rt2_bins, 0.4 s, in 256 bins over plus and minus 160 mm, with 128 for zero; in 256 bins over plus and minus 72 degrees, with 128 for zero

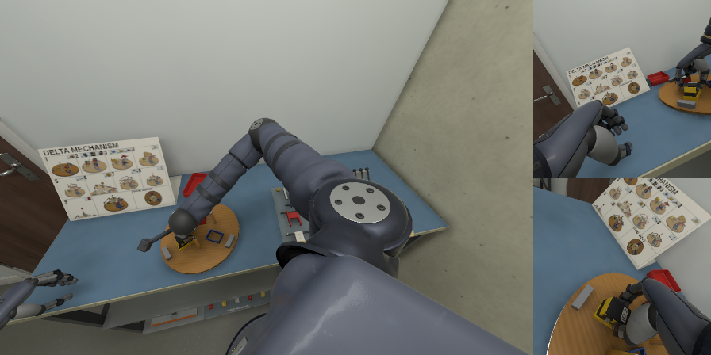R 506 -145 55, -3 5 -100, 97 -24 -4, 27, tips 13 26 124, 23 67 125, 8 68 126, -10 43 56, -22 42 51. L 611 143 102, 0 -47 -88, -68 65 -34, 20, tips 15 -30 124, 21 -64 126, 4 -64 125, -12 -65 122, -27 -67 110. Base. Head -55 46. Camera 94 -67 663, 40 -57 -72, -82 -57 0

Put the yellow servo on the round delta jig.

0 128 128 142 128 128 128 223 128 128 128 128 128 128 128 128 128 128 128 128 128 128 128 128 128 128 128 128 128 203 128 128 128 128 128 128 128 128 128 128 128 128 128 128 128 128 128 128 128 128
